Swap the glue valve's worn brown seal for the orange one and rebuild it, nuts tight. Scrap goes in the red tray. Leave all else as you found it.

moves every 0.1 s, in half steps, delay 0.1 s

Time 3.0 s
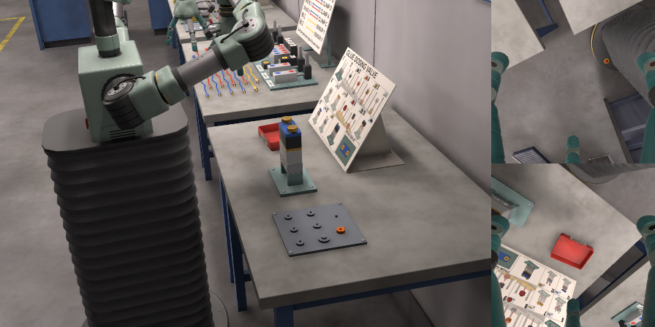C527 R481631686500600500475500597142t500418647i571541647m429541647e497595622 L441631759500600500526500403142t500582647i571459647m429459647e376574785

hold
hold
R504500486500502500500t500502500i498499500m502499500
R514504479500506500500t500511500i491495500m509495500
R531512460500514500500t500512500i490494500m510494500
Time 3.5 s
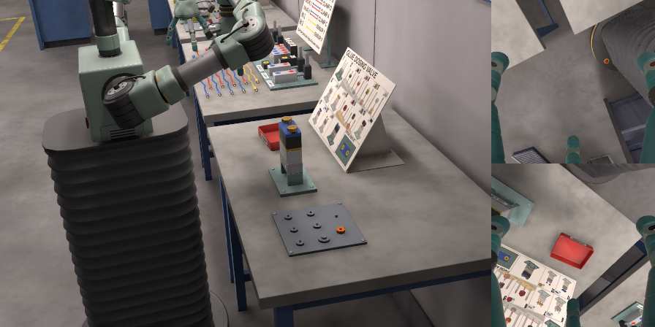C527 R481631686500600500475500597142t500420647i569540647m431540647e497595622 L441631759500600500526500403142t500582647i571459647m429459647e376574785

R545520441500520500500t500510500i491495500m509495500
R561526421500526500500t500507499i491495499m509495499 L499498498
R571530409500528500500t500506500i491495500m509495500
R576530401500530500500t500505500i491495500m509495500
R576532401500532500500t500506500i490494500m510494500
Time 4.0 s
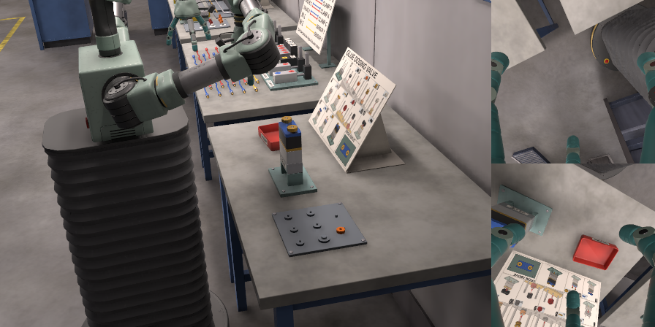C527 R493636672500600500492500600110t500435647i554531647m446531647e499599608 L442631759500600500526500403142t500582647i571459647m429459647e376574786

R576532401500532500500t500507500i490494500m510494500
R577532403499532498500t500508500i490494500m510494500
R577532403499532498500t500508500i490494500m510494500
R575532404499532498500t500508500i490494500m510494500
R569528410500530500500t500508500i489494500m510494500
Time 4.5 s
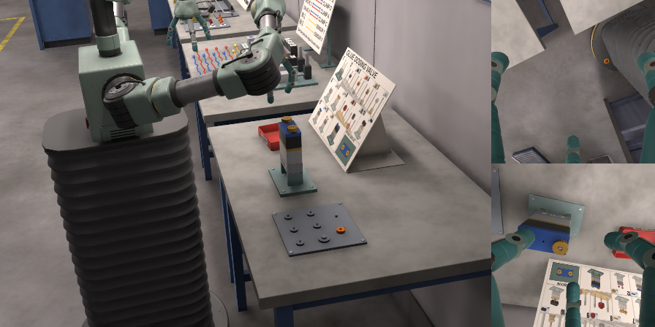C527 R510644651500600500516500599080t500446647i539522647m461522647e498605586 L441631759500600500526500403142t500582647i571459647m429459647e376574786

R561524421500526500500t500509500i489494500m511494500
R545518441500520500500t500512500i495497500m505497500
R529512461499512498500t500512500i496498500m505497500
R514504481499506498500t500512500i498499500
R504500491t500504499i492495498m508495498
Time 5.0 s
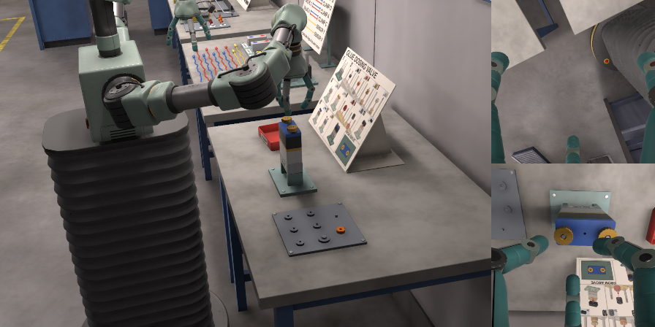C527 R522649637499600500531500595052t500463647i528516647m472516647e496609575 L442631759500600500526500403142t500582647i571459647m429459647e376574786

Rt500516495i477487490m522487490
Rt500505499i495497498m505497498
Rt500500501i507504502m493504502
Rm487508505
hold
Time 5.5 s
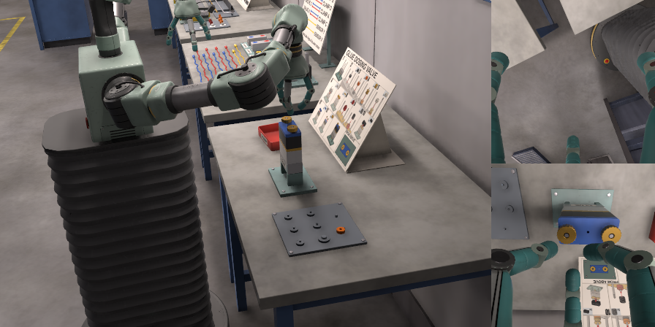C527 R522649636500600500532500595036t500471646i521512645m478512645e495610574 L441631759500600500526500403142t500582647i571459647m429459647e376574786

R497496499
R496494500
hold
hold
hold
